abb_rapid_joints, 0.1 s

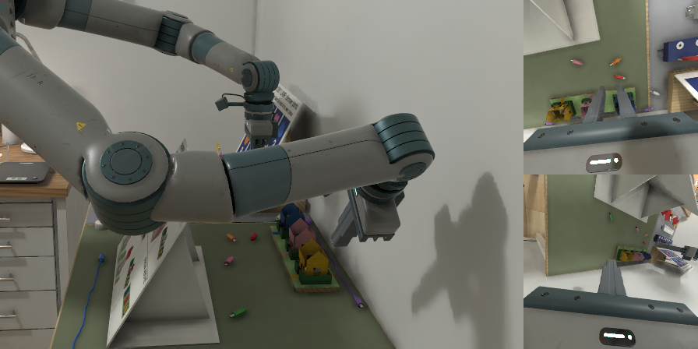R joints 52 38 -32 63 -90 98 -172, 690 -317 1021, -5 65 -76, -5 75 65, 0. L joints 76 34 -93 93 -103 80 -121, 630 174 946, 1 0 -100, 3 100 0, 25. Torso joints 848. Base. Camera 393 -1230 1412, 17 94 -29, 99 -16 5
T_ROB_R: MoveAbsJ [52.4,38.3,-32.1,63.0,-89.5,97.7,-171.5], vmax, fine, tool0;
T_ROB_R: g_MoveTo 0.0;
T_ROB_L: MoveAbsJ [76.0,33.5,-92.7,93.0,-102.8,79.7,-120.6], vmax, fine, tool0;
T_ROB_L: g_MoveTo 25.2;
Set_torso [848.1];
Set_base [0.0,0.0,0.0];

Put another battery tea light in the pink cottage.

T_ROB_R: MoveAbsJ [52.4,38.3,-32.2,63.1,-89.6,97.7,-171.5], vmax, fine, tool0;
T_ROB_L: MoveAbsJ [75.7,40.4,-92.8,97.9,-102.5,79.2,-122.7], vmax, fine, tool0;
T_ROB_L: g_MoveTo 28.2;
Set_base [0.0,-0.1,0.0];
